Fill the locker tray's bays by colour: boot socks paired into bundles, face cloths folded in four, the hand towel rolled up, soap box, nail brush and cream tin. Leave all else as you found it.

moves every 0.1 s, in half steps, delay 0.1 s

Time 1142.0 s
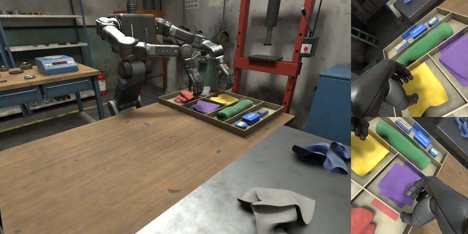C525 R529591535482594528572532439040t515519624i521575626m504575625r488575622l473577609e441532533 L576594564491600500436494577035t515478624i521428626m504428625r487428622l473426609e547536658

R477446498490490495500t500494500i500506500m500506500r500506500l500506500 L483442540507508500500t500506500i500494500m500494500r500494500l500494500
R478448495488490493500t500499500i500501500m500501500r500501500l500502500 L484442537507508500500t500501500i500499500m500499500r500499500l500499500
R477448494488490493500t500493500i500506500m500506500r500506500l500506500 L481442536507508500500t500506500i500494500m500494500r500494500l500494500
R475448495488490493500t500499500i500501500m500501500r500501500 L482440538507508500500t500501500i500499500m500499500r500499500l500499500
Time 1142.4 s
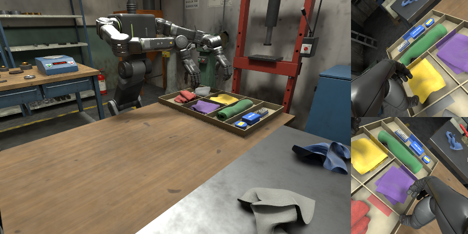C525 R525580533485597518578523442049t515515624i521579626m504580625r487580622l473582610e434528527 L573582572492600505441491580043t515482624i521424626m504424626r487423622l473421610e551530667

R476448496487492494500t500494500i500506500m500506500r500506500l500505500 L483440540507508500500t500506500i500494500m500494500r500494500l500494500
R477448498488492493500t500490500i500510500m500509500r500510500l500506499 L483442540507506500500t500510500i500490500m500491500r500490500l500491499
R486464500493494497500t500485500i500515500m500515500r500515500l500509497 L489460527506504501500t500515500i500485500m500485500r500485500l500489498
R493484500t501485501i500517500m500517500r500513500l500512495 L493482512t500518500i500483500m500483500r500484499l500488497
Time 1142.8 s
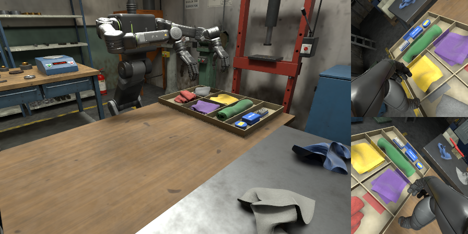C525 R520570532489599509582514445066t515506624i521588626m504588625r487589622l472590609e429524523 L570571581493599510444487582060t515490624i521415626m504416626r487415622l473412609e552524673

Rt501484498i500512499m500516499r500511500 Lt501516500i500486500m500482500r500484499l500488495
Rm500510499r500508500l500507496 Lt500514498i500490499m500486499r501490500l499489495
Ri500504499m500505500r500507500l500506497 Li500493498r501494500
Rr500505500 Lr500496500l499495497
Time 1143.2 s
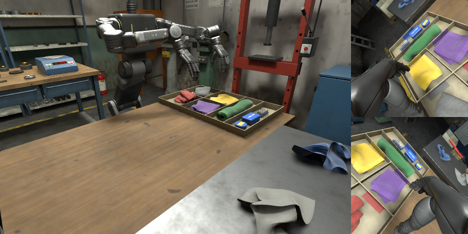C525 R520569532488599509582515445096t515490623i521602625m504605625r487602622l472600605e428523523 L570570581492599511445486582096t515509624i521398625m504397626r487398622l473401605e553523674

hold
hold
R497498499 Lr500499500
hold
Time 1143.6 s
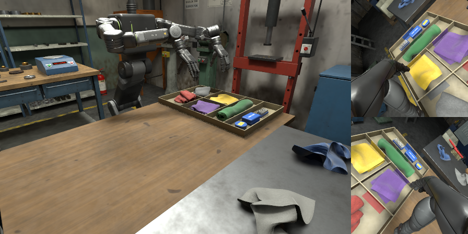C525 R520569532488599509582515445096t516488623i521606624m504607625r487607622l472604603e428523523 L570570581492599511445486582096t515512623i521398625m504393625r487394622l473399604e553523674

hold
L497498499
hold
hold
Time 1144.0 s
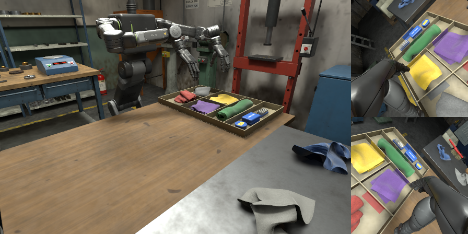C525 R520569532488599509582515445096t516488623i521606624m504607625r487607622l472604603e428523523 L570570581492599511445486582096t515512623i521398625m504393625r487393622l473399604e553523674

hold
